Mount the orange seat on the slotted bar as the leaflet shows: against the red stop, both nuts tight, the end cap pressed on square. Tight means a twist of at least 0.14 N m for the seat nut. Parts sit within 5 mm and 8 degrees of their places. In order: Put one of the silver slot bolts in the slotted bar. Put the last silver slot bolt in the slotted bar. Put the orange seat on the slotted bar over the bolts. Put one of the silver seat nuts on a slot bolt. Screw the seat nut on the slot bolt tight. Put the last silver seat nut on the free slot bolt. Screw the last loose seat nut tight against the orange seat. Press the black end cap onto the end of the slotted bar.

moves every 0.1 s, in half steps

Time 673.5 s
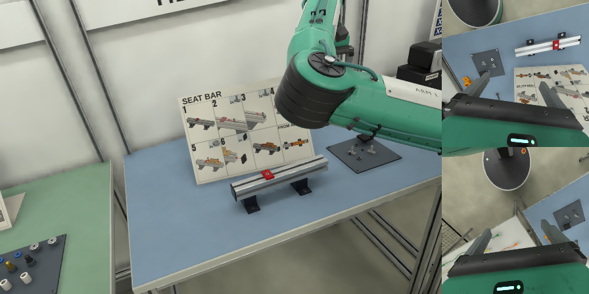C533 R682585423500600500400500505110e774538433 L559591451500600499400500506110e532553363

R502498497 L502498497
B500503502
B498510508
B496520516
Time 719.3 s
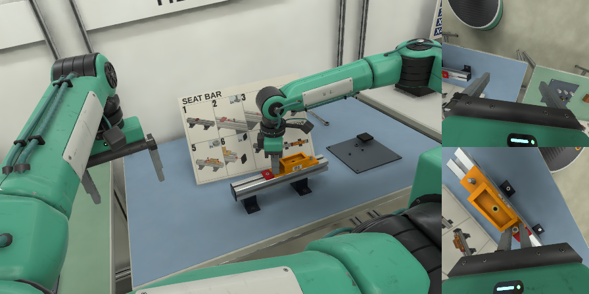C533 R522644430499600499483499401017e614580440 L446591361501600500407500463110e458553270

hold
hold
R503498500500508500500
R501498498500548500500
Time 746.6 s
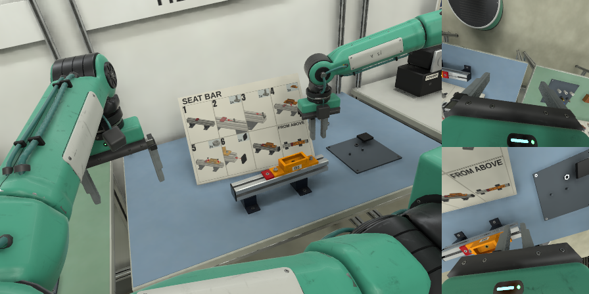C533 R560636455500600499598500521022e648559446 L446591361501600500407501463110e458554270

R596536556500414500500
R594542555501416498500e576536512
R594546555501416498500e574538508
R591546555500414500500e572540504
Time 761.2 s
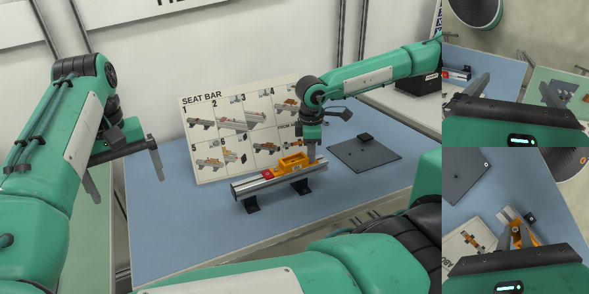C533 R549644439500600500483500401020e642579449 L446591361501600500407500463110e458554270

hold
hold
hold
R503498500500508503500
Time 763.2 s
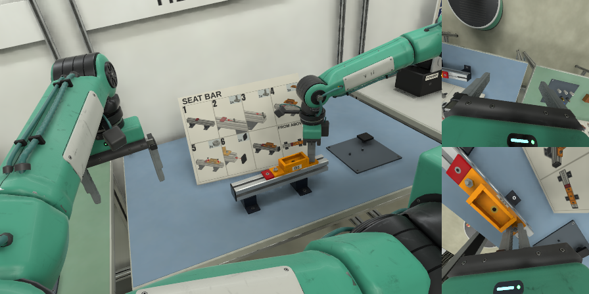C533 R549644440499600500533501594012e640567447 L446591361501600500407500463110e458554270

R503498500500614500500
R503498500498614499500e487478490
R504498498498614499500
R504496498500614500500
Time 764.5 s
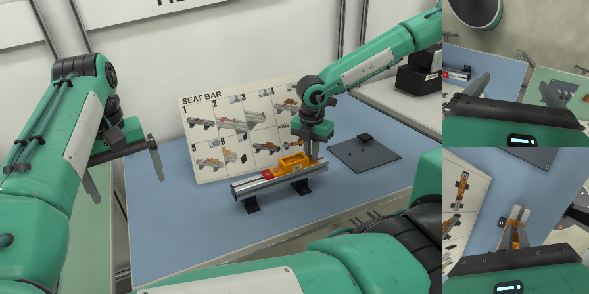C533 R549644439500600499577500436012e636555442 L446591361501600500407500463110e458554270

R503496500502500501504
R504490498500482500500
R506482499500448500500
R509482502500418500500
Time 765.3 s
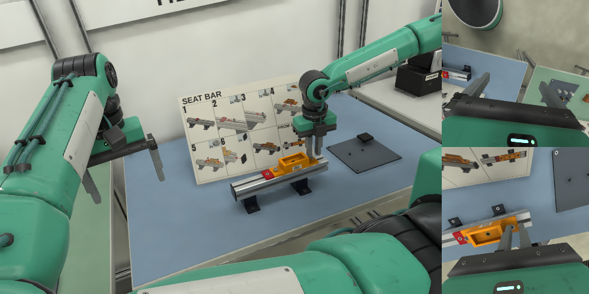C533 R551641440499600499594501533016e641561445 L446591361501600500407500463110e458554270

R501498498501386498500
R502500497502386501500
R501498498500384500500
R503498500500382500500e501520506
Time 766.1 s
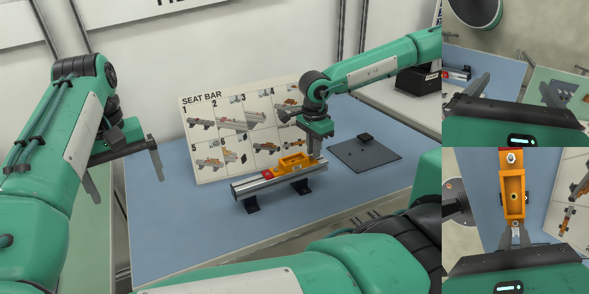C533 R551641440499600500448499585016e643570448 L446591361501600500407500463110e458554270

R501498498501386498500e498518503
R501498498500384500500
R502498497500382500500
R503500500501384498500e499512502
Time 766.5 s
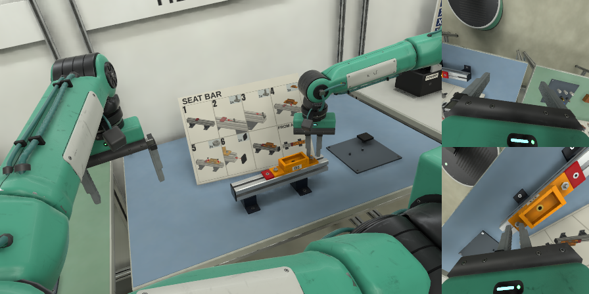C533 R551641440499600499401499512016e644574449 L446591361501600500407500463110e458554270

R503498500503384500500
R501498498500382500500
R502498497500386500500
R503498500500386500504e497508500
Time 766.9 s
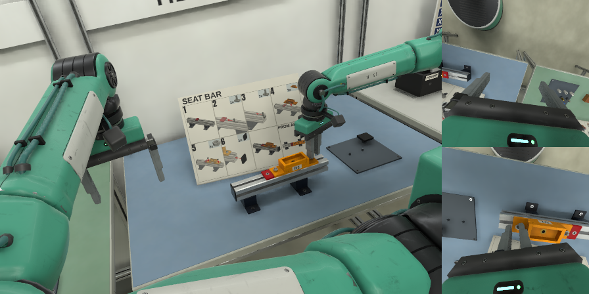C533 R551641440499600499421499439016e644577449 L446591361501600500407500463110e458554270

R503498500501382498500
R503498500502410501500
R504500498500458500500
hold
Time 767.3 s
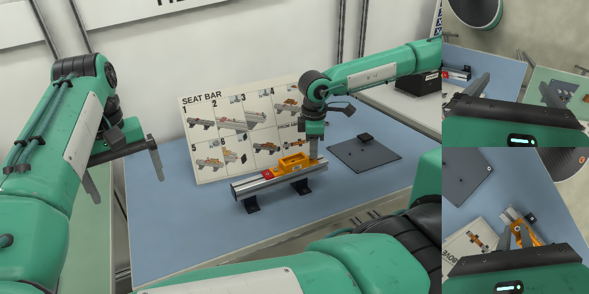C533 R551641440499600500481499402020e644578449 L446591361501600500407500463110e458554270

R501498498
hold
hold
hold
R497504498
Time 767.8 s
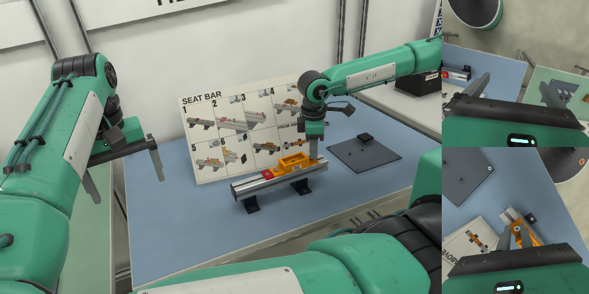C533 R551641440500600499483499401020e644578449 L446591361501600500407500463110e458554270

R492508494
R492512494
R500512497
R503508500
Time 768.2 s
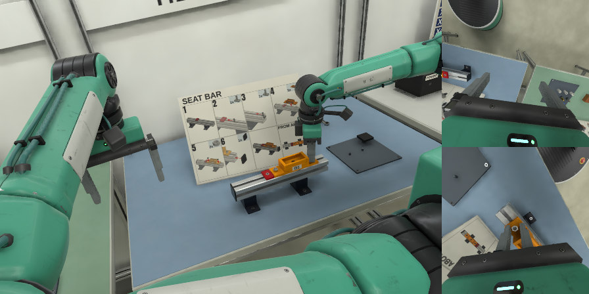C533 R549644439500600499483499401020e642580449 L446591361501600500407500463110e458554270

R503502500502500501480
hold
hold
hold
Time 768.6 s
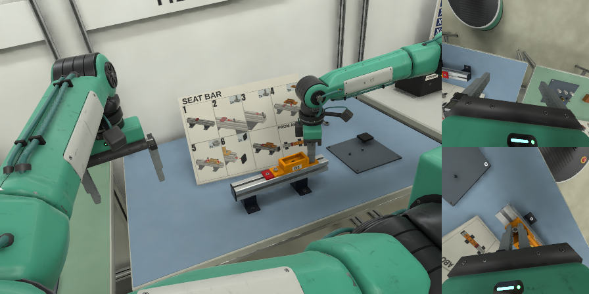C533 R549644439499600500483500401012e642580449 L446591361501600500407500463110e458554270

R504498498500508500500
R504498498499548502500
R504498498499592502500
R503498500499610502500e494490498
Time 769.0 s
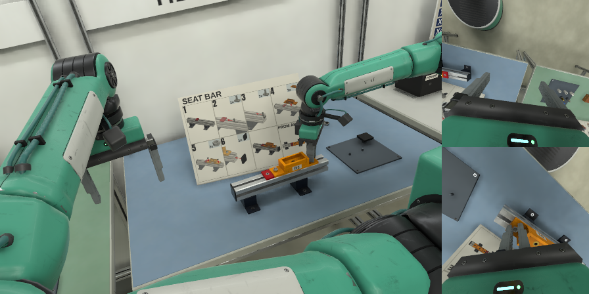C533 R549644440499600500449499414012e642580449 L446591361501600500407500463110e458554270

R503498500500612500500
R503498500500614500500
R503498500499614502500
R503498500499614502500e497488498
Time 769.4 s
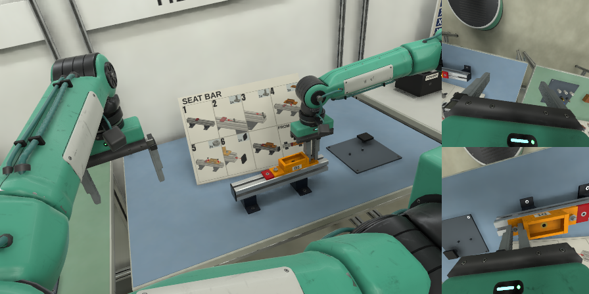C533 R549644440499600500401499483012e642577449 L446591361501600500407500463110e458554270

R503498500499614502500
R503496500499612502500
R503496500500616500500e495484496
R504498498500614500500
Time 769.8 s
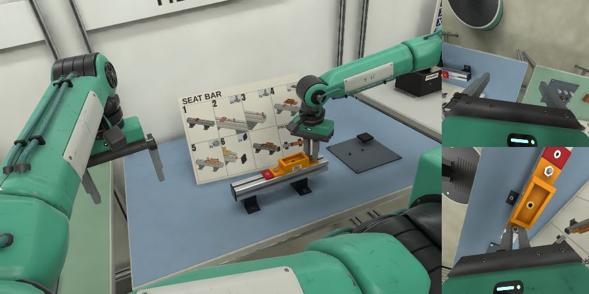C533 R549644440499600499425500566012e641574448 L446591361501600500407500463110e458554270

R504498498500612500500
R504498498500612500500
R504498498500612500500e494484495
R504498498499614502500
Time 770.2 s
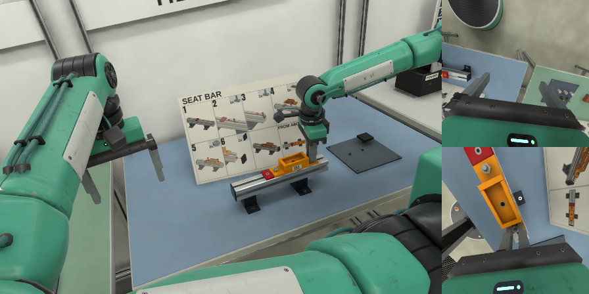C533 R549644440499600500502500600012e641571448 L446591361501600500407500463110e458554270

R504498498499612502500e492480494
R503498500500612500500
R503496500500612500500
R504496498500612500500
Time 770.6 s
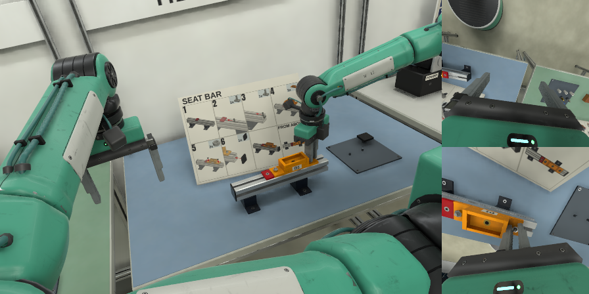C533 R549644440499600500577501563012e640566446 L446591361501600500407500463110e458554270

R504498498499614502500
R504496498497614500500e490474490
R503496500498612499500
R503496500500614500500
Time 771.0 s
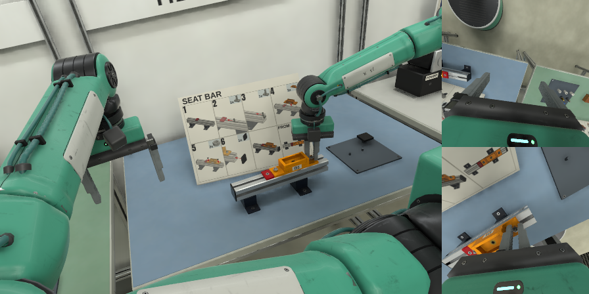C533 R549644440499600499598501482012e639561445 L446591361501600500407500463110e458554270

R504496498500606500500
R503496500500564500500
R503496500500524500500
hold
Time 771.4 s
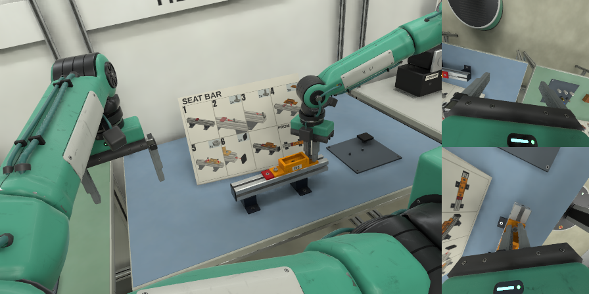C533 R549644440500600500577500436012e638558443 L446591361501600500407500463110e458554270

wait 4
R503494500
hold
hold
R503494500500500500514
R503494500500500500504
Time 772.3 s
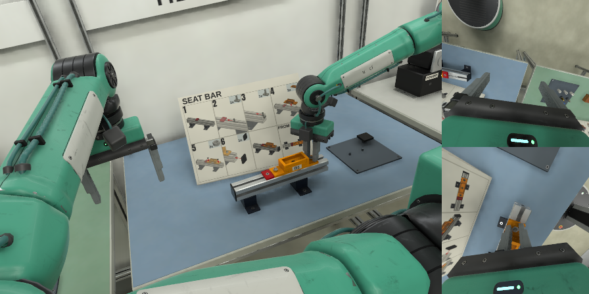C533 R549644440500600500577500436016e638558443 L446591361501600500407500463110e458554270

R504490498502480501500
R506482499502448501500
R510482500500418500500
R512490501500396500500
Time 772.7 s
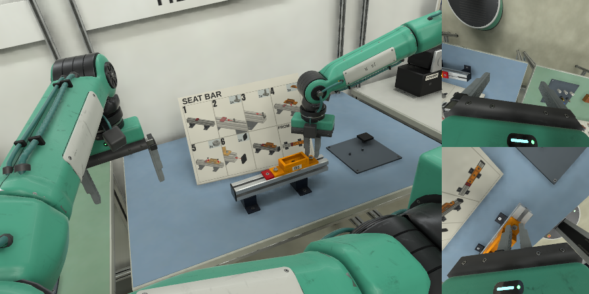C533 R550641440499600500595501468016e640559444 L446591361501600500407500463110e458554270

R509498502500388500500
R506498499501386498500
R502500497501382498500e501520506
R501498498500384500500
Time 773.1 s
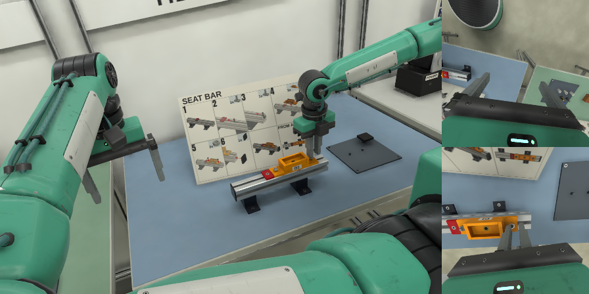C533 R551641440500600500585501553016e642564446 L446591361501600500407500463110e458554270

R503498500502384501500
R503498500502384501500
R504500498500384500500
R502500497500384500500e499518504
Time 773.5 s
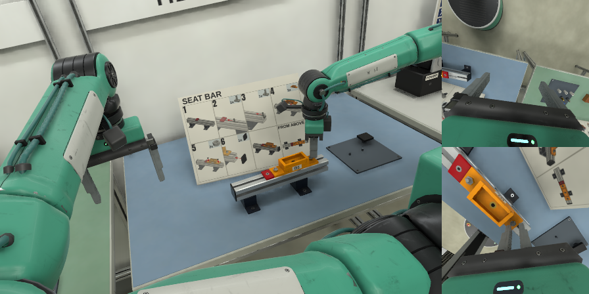C533 R551641440499600500512500599016e643569448 L446591361501600500407500463110e458554270

R501498498500384500500
R503498500501384498500
R503500500502386501500
R501498498502384501500
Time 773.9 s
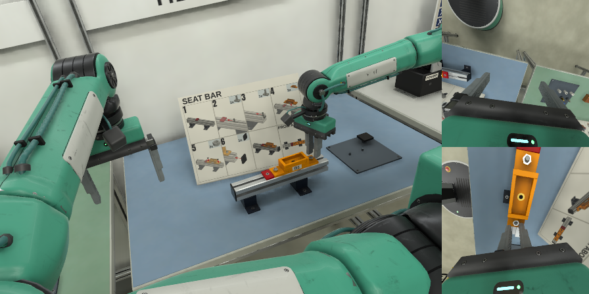C533 R551641440499600500439500579016e644573449 L446591361501600500407501463110e458554270

R504498498501382498500
R502498497500384500500e499512502
R501498498500386500500
R503498500501384498500
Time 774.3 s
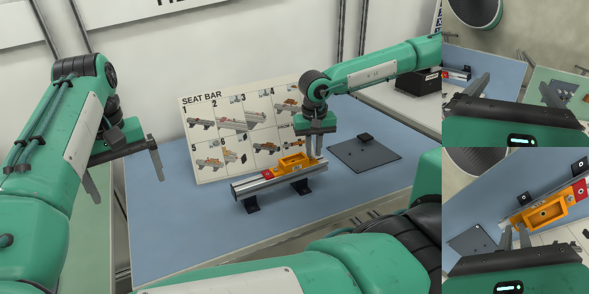C533 R551641440499600500400499491016e644576449 L446591361501600500407500463110e458554270

R503498500501382498500
R503498500500386500500
R504498498500384500504e502508501
R504500498502382501500
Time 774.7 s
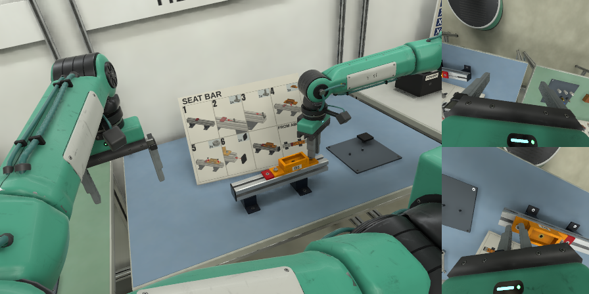C533 R551641440499600499445499417017e644578450 L446591361501600500407500463110e458554270

R501498498502410501500
R501498498500458500500
hold
hold
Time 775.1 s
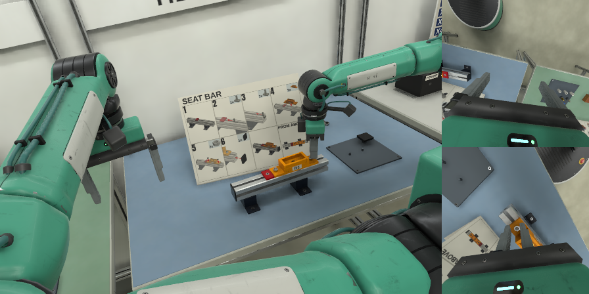C533 R551641440499600499483499401020e644580450 L446591361501600500407500463110e458554270

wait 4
R503500500
hold
hold
hold
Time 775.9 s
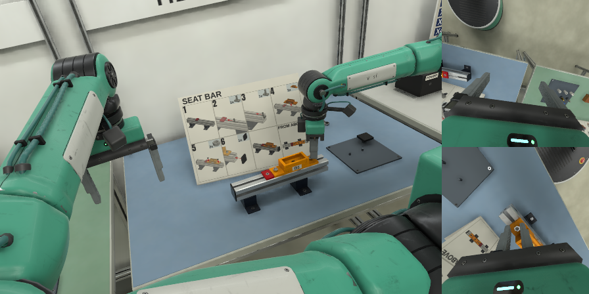C533 R551641440499600499482499402020e644580450 L446591361501600500407500463110e458554270

R495504496
R489508494
R494512495
R500512497
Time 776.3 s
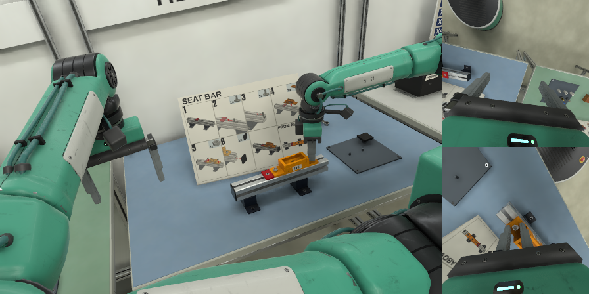C533 R549643440499600500482499402020e642581449 L446591361501600500407500463110e458554270

R504508498500498500500
R504502498500498500480
hold
hold
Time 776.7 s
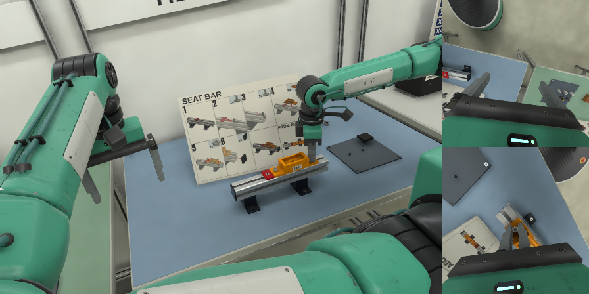C533 R549644440499600499483499401012e642581450 L446591361501600500407500463110e458554270

hold
R501498498500508500500
R503498500500550500500
R503498500500592500500e498492499
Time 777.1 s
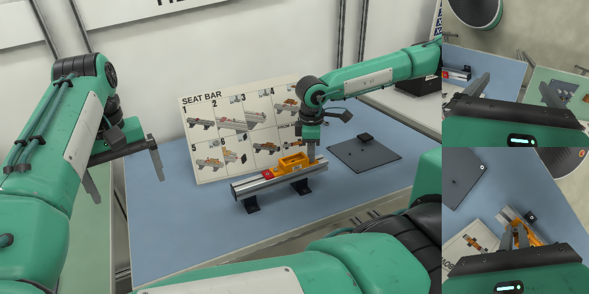C533 R549644439499600499475499403012e642581449 L446591361501600500407500463110e458554270

R503498500500608500500
R503498500500612500500
R503498500499614502500e497486498
R503498500500614503500
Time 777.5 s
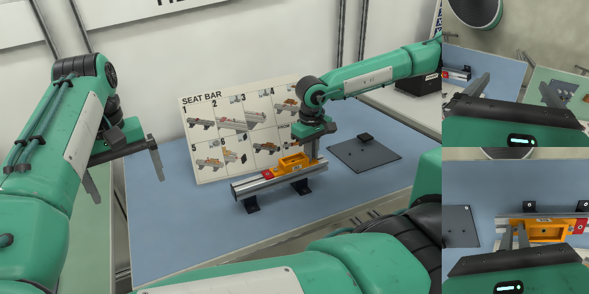C533 R549644439500600499407499463012e642578449 L446591361501600500407500463110e458554270

R503498500502612501500
R503498500500614500500
R503498500499614502500
R502498501499614502500
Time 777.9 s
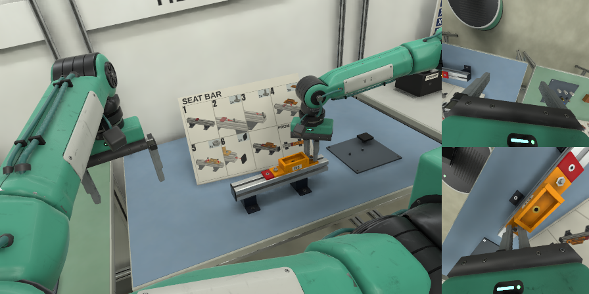C533 R549644439499600500412499548012e642576449 L446591361501600500407500463110e458554270

R503498500500612500500e495484496
R503498500500612500500
R504498498500614500500
R506496499500614500500
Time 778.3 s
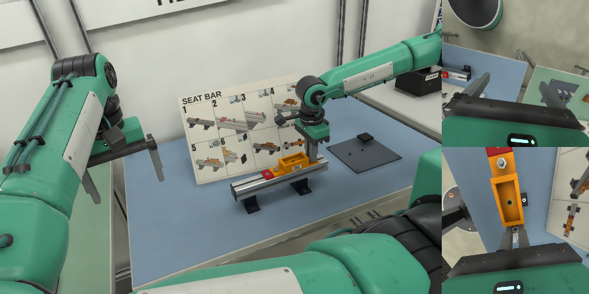C533 R549644440499600500479500598012e641573448 L446591361501600500407500463110e458554270

R504496498500614500500
R504498498500614500500e494482495
R504498498500612500500
R504498498500612500500
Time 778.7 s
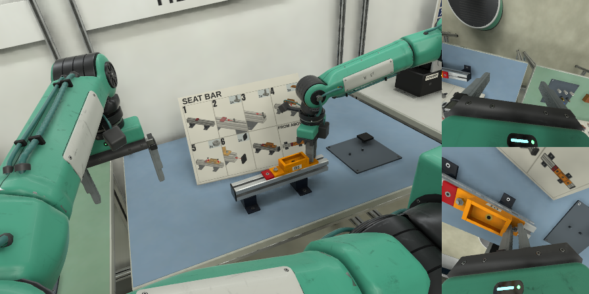C533 R549644440499600500553501585012e641570447 L446591361501600500407500463110e458554270

R503498500499614502500
R504498498499614502500e490478493
R504496498500612500500
R504496498498612499500
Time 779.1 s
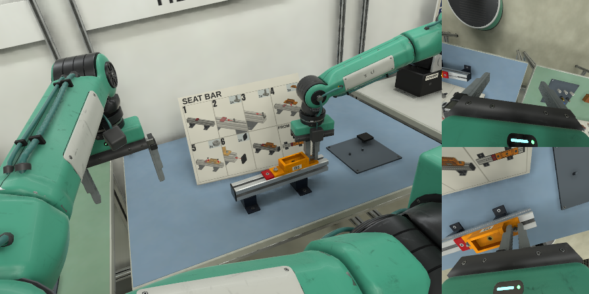C533 R549644440499600500600501503012e640565446 L446591361501600500407500463110e458554270

R503496500497614500500
R503496500499606502500
R501496498500564500500
R501496498501522498500
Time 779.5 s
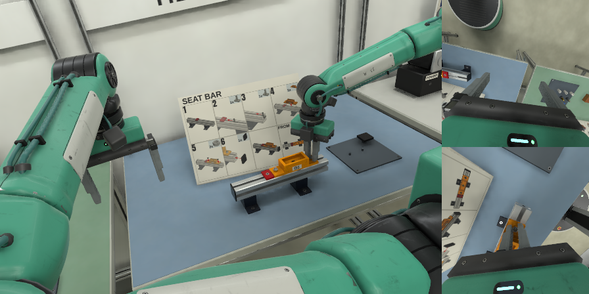C533 R549644440499600499578500437012e639562445 L446591361501600500407500463110e458554270

hold
hold
R503496500500498503514
R503496500500498503504
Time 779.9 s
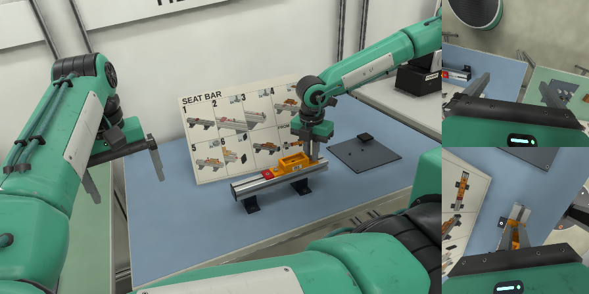C533 R549644440500600500577500436014e639561445 L446591361501600500407500463110e458554270

R504496498500494500500
R504488498500466500500
R507480500500432500500
R510484503501406498500e509510504
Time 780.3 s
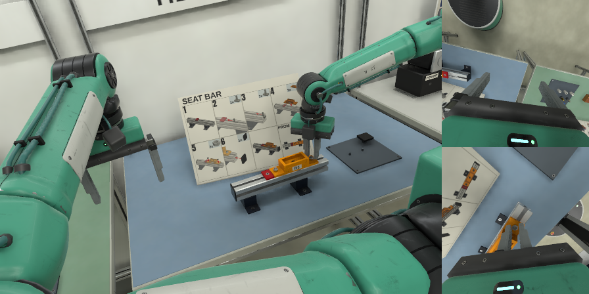C533 R550642440499600499588501452016e640562445 L446591361501600500407501463110e458554270

R512494501501392498500e508516506
R507498500500384500500e507522508
R503498500500386500500
R503500500502384501500
